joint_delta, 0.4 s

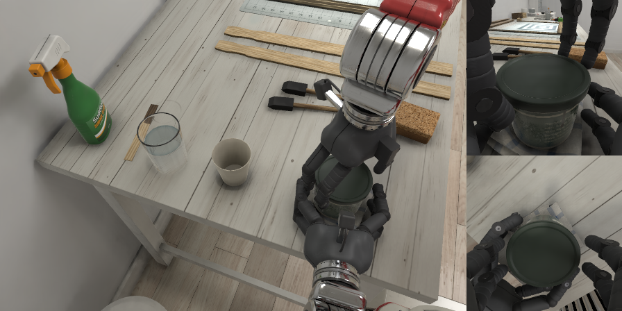R joints 110 33 -108 110 -84 76 22, 474 -111 82, 0 0 -100, -60 -80 0, 93, tips 18 -53 147, 18 55 147, -18 55 147, -18 -55 147. L joints 85 31 -114 104 -119 -11 -81, 472 -106 38, 13 -96 -26, -99 -14 0, 95, tips 18 55 147, 18 -56 146, -18 -54 147, -18 55 147. Torso joints 331. Camera 495 198 561, 27 -50 -82, -93 -37 -8

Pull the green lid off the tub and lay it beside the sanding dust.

R499499500499501500498492t500503500i500495500m500496500r500505500 L502499499499499500500494t500495500i500502500m500505500r500495500
